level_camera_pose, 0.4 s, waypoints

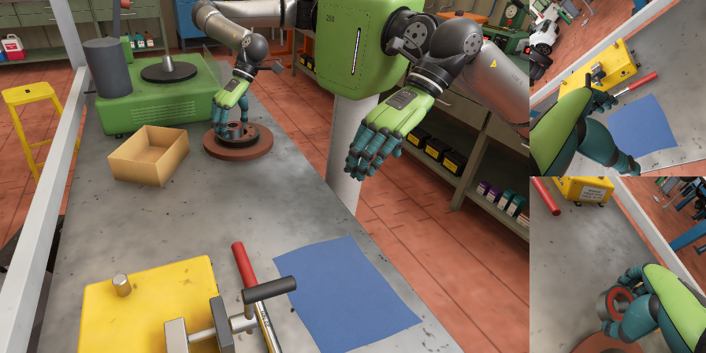R -89 442 836, 1 100 1, -70 1 -72, 52, tips 16 15 125, 21 82 125, 4 82 126, -12 75 122, -27 88 110. L 199 336 513, 0 100 0, 88 0 48, 96, tips 15 9 124, 21 -102 125, 4 -103 125, -13 -103 122, -28 -102 104. Camera 581, 0 59 81, 100 1 0
R478611459501600501430501428052t500500500i500500500m500500500r500500500l500500500 L550584378500600500588500548096t500500500i500500500m500500500r500500500l500500500

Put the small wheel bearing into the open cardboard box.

R455611462501600501444501417037t502530493i500482498m501488498l500501500 L547596361499600503593500538070t500488500i500511500m500509500r500514500l501511505
